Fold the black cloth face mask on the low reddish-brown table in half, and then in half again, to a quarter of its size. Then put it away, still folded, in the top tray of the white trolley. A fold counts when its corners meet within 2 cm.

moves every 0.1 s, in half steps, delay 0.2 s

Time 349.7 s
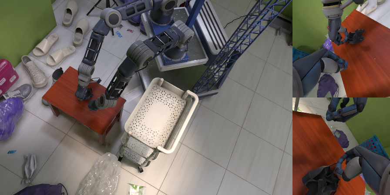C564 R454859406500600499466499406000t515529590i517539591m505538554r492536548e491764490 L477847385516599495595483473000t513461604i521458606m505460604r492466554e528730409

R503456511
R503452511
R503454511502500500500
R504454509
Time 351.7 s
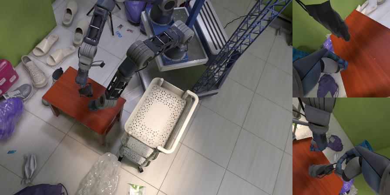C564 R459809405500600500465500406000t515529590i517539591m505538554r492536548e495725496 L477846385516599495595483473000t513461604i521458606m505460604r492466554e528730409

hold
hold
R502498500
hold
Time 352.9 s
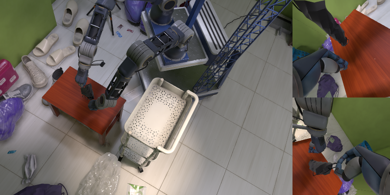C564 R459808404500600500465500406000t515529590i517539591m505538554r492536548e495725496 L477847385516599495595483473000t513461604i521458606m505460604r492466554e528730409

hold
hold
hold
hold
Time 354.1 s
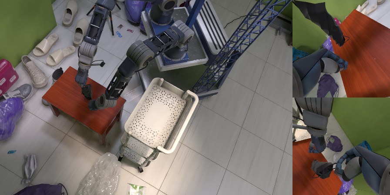C564 R459808404500600500465500406000t515529590i517539591m505538554r492536548e495725496 L477847385516599495595483473000t513461604i521458606m505460604r492466554e528730409

hold
hold
hold
hold
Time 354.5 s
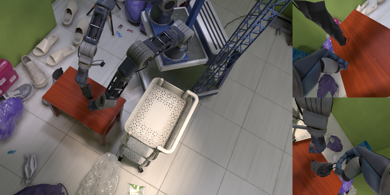C564 R459808404500600500465500406000t515529590i517539591m505538554r492536548e495725496 L477847385516599495595483473000t513461604i521458606m505460604r492466554e528730409

hold
hold
hold
hold
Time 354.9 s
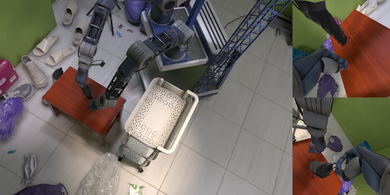C564 R459808404500600500465500406000t515529590i517539591m505538554r492536548e495725496 L477847385516599495595483473000t513461604i521458606m505460604r492466554e528730409

hold
hold
hold
hold
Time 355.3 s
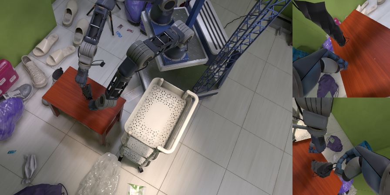C564 R459808404500600500465500406000t515529590i517539591m505538554r492536548e495725496 L477847385516599495595483473000t513461604i521458606m505460604r492466554e528730409

hold
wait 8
R490498508
R478500515
R466500523
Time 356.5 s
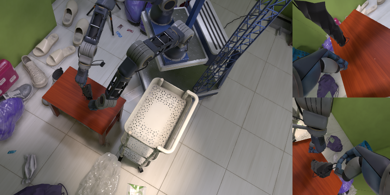C564 R459808405500600500465500406000t515529590i517539591m505538554r492536548e495725497 L477847385516599495595483473000t513461604i521458606m505460604r492466554e528730409

R459500527
R456502529
R457502527
R457506527
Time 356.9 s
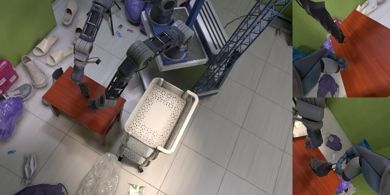C564 R451808410500600500465500406000t515529590i517539591m505538554r492536548e491729502 L477847385516599495595483473000t513461604i521458606m505460604r492466554e528730409

R461508526
R468510521
R473512516
R476514515
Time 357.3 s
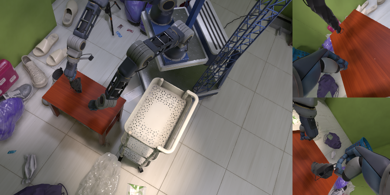C564 R442810415500600500465500406000t515529590i517539591m505538554r492536548e487735505 L477847385516599495595483473000t513461604i521458606m505460604r492466554e528730409

R478512515
R480514514
R478514513
R478516513
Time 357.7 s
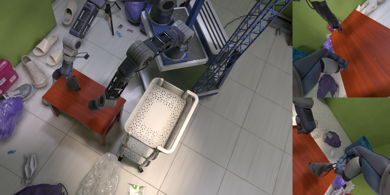C564 R436813418500600500465500406000t515529590i517539591m505538554r492536548e486740507 L477847385516599495595483473000t513461604i521458606m505460604r492466554e528730409

R478516515
R480516514
R480514514
R483512512
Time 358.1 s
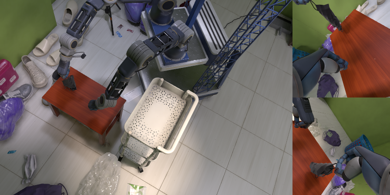C564 R431818421500600500465500406000t515529590i517539591m505538554r492536548e484745508 L477847385516599495595483473000t513461604i521458606m505460604r492466554e528730409

R488508507
R495502503
hold
hold
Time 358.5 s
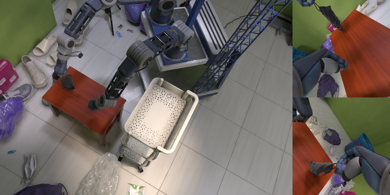C564 R428820423500600500465500406000t515529590i517539591m505538554r492536548e484749508 L477847385516599495595483473000t513461604i521458606m505460604r492466554e528730409

hold
hold
hold
hold
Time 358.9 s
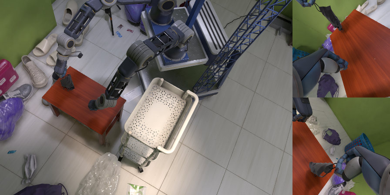C564 R428820423500600500465500406000t515529590i517539591m505538554r492536548e484748508 L477847385516599495595483473000t513461604i521458606m505460604r492466554e528730409

hold
hold
hold
hold
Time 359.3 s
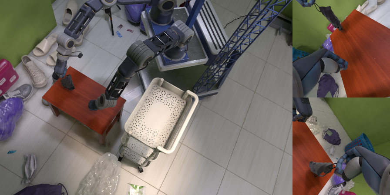C564 R428820423500600500465500406000t515529590i517539591m505538554r492536548e484748508 L477847385516599495595483473000t513461604i521458606m505460604r492466554e528730409

hold
hold
hold
hold
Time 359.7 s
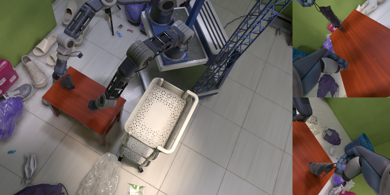C564 R428820423500600500465500406000t515529590i517539591m505538554r492536548e484748508 L477847385516599495595483473000t513461604i521458606m505460604r492466554e528730409

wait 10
R506504499 L499474485500494498500
R513510499 L497450468501486496500
R517514496 L494430455499482496500
R520518494 L494422447499480496500
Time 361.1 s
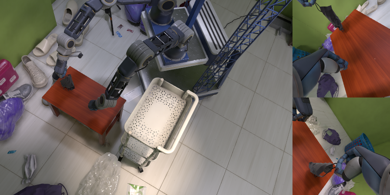C564 R429821423500600500465500406000t515529590i517539591m505538554r492536548e484748508 L477843383517598496596483476000t513461604i521458606m505460604r492466554e527727411

R522520495 L496432456499482496500
R522520495 L497450468501488496500
R522520495 L498472483500494498500
R522520495
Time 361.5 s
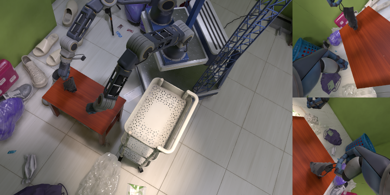C564 R433826422500600500465500406000t515529590i517539591m505538554r492536548e484748507 L476829373521598498597479489000t513461604i521458606m505460604r492466554e527721415

R524520493 L502498500
R526520494
R529520492498502500500
R527518492
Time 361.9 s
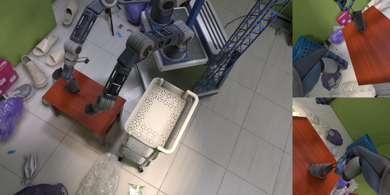C564 R438831420500600500465500406000t515529590i517539591m505538554r492536548e484747506 L476826372521598499597479491000t513461604i521458606m505460604r492466554e527721416

R526518494
R526518494500502500500
R528520494
R529520492
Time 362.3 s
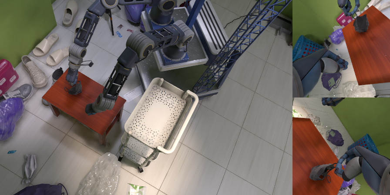C564 R443835419500600499464500407000t515529590i517539591m505538554r492536548e486746503 L476826372521598499597479491000t513461604i521458606m505460604r492466554e527721416

R527520492500502502500
R527518492
R526518494500502500500
R526520494
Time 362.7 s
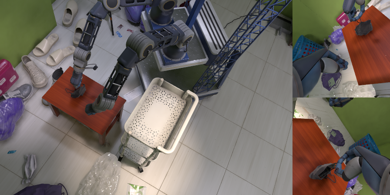C564 R449840417499600499463499407000t515529590i517539591m505538554r492536548e488744498 L476827372521598499597479491000t513461604i521458606m505460604r492466554e527721416

R529520492500502500500
R526520494
R526518494502502500500
R526518494
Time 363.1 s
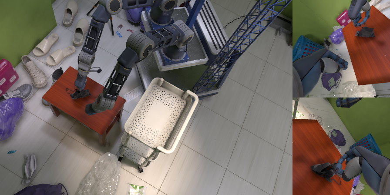C564 R455845415500600499461499408000t515529590i517539591m505538554r492536548e491743492 L476827372521598499597479491000t513461604i521458606m505460604r492466554e527721416

R527520492500502500500
R528522494500504500500
R528520494
R527518492
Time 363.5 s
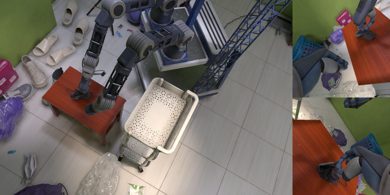C564 R461850414500600500460500408000t515529590i517539591m505538554r492536548e496742485 L476827372521598499597479491000t513461604i521458606m505460604r492466554e527721416

R526522494500502500500
R526520494
R526518494500502502500
R524518493500504502500
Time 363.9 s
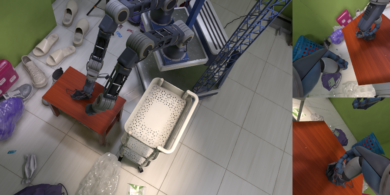C564 R467855412500600500458500409000t515529590i517539591m505538554r492536548e501743478 L476827372521598499597479491000t513461604i521458606m505460604r492466554e527721416

R524518493
R524518493500502500500e523512473
R522518493500502500500e525512473
R522518495500504500500
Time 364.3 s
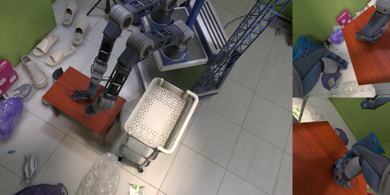C564 R472859411499600500456500410000t515529590i517539591m505538554r492536548e506745471 L476827372521598499597479491000t513461604i521458606m505460604r492466554e527721416

R522518495
R524518495500502500500
R524518495500502500500
R522516495500502500500
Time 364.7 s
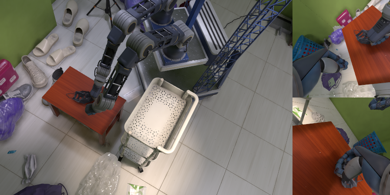C564 R476864409500600500454500411000t515529590i517539591m505538554r492536548e511747466 L476827372521598499597479491000t513461604i521458606m505460604r492466554e527721416

R518514494500502500500
R513510497
hold
hold
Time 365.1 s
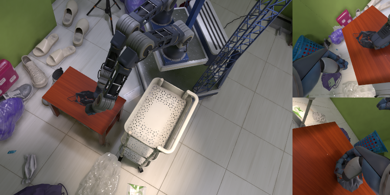C564 R481868408500600500453500412000t515529590i517539591m505538554r492536548e515750463 L476827372521598499597479491000t513461604i521458606m505460604r492466554e527721416

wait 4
L502498499
hold
hold
hold
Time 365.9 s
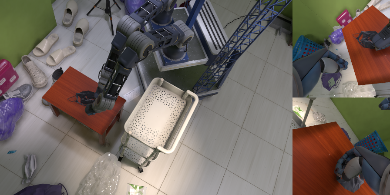C564 R481868408500600500453500412000t515529590i517539591m505538554r492536548e515750463 L476827371521598499597479491000t513461604i521458606m505460604r492466554e527721416

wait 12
R502502500
R504506501500502500500
R506510501
R508512502
R508512502
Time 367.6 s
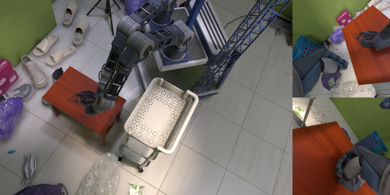C564 R482869408500600500452500412000t515529590i517539591m505538554r492536548e516751462 L476827371521598499597479491000t513461604i521458606m505460604r492466554e527721416

R506508501
R502502500
hold
hold
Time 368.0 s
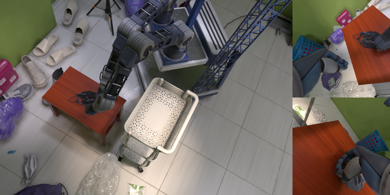C564 R483872408500600500452500412000t515529590i517539591m505538554r492536548e517753461 L476827371521598499597479491000t513461604i521458606m505460604r492466554e527721416

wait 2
Ri500497498r500500501
Rt500500499i499505500m500499503r500499503
Rt500495501i498514501m500500505r500499505
Rt499492502i497517501m500500505r500499505
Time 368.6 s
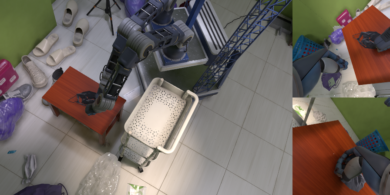C564 R483872408500600500452500412000t515529590i518540590m505537555r492535549e516753461 L476827371521598499597479491000t513461604i521458606m505460604r492466554e527721416

Rt499493502m500500505r500499504
Rt500496499m500499504r500499503
Rt500499499i499502500
hold
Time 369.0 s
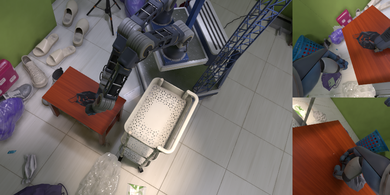C564 R483872408500600500452500412012t514522591i515556591m505537561r492534555e516753461 L476827371521598499597479491000t513461604i521458606m505460604r492466554e527721416

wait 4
R502494500
R502486500
R502478500
R502472500
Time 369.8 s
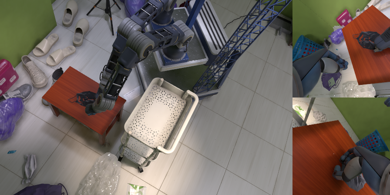C564 R483871408500600500452500412012t514522591i514557591m505536562r492533555e517752461 L476827371521598499597479491000t513461604i521458606m505460604r492466554e527721416

R500464502
R495452505498498500500
R490446508500494500500
R484442506500494500500
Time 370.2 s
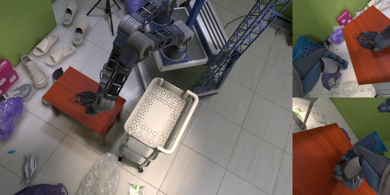C564 R483864408500600500453500412012t514522591i514557591m505536562r492533555e516745463 L476827371521598499597479491000t513461604i521458606m505460604r492466554e527721416

R469444507500492500500
R446450501500486498500
R427458495500482498500
R414464492500482500500
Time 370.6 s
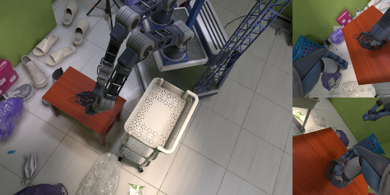C564 R477853409500600500458500409012t514522591i514557591m505536562r492533555e507737473 L476827371521598499597479491000t513461604i521458606m505460604r492466554e527721416

R414468492500484502500
R429474495498486501500
R453482497498490500500
R480492499
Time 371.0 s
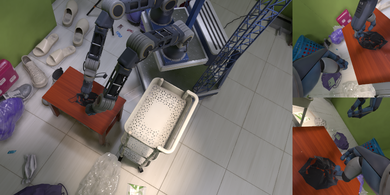C564 R459845408500600500470500405012t514522591i514557591m505536562r492533555e489750493 L476827371521598499597479491000t513461604i521458606m505460604r492466554e527721415

hold
R502498499
hold
R502498500
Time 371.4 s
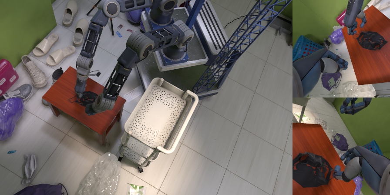C564 R455844408500600500473500404012t514522591i514557591m505536562r492533555e488754496 L476827371521598499597479491000t513461604i521458606m505460604r492466554e527721416

hold
hold
L500496502
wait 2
L502498500
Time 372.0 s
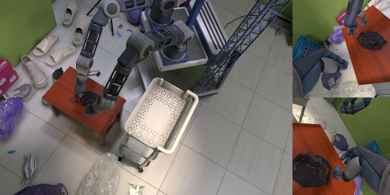C564 R455844407500600500473500404012t514522591i514557591m505536562r492533555e488754496 L476826371521598499597479491000t513461604i521458606m505460604r492466554e527721416

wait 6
Lt499503500i500496501m500502498
Lt499516503i500483503m499508487
Lt498532503i498466502m499509472r500501501
Lt498537501i493460498m500503465
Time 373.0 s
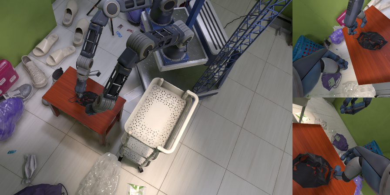C564 R455844407500600500473500404012t514522591i514557591m505536562r492533555e488754496 L476826371521598499597479491000t514465605i521453607m505463601r492466554e527721416

Lt500532497i493471496m501497475r500500502
Lt501521496i494484496r500500501
Lt501512497
Li499497499m500498497
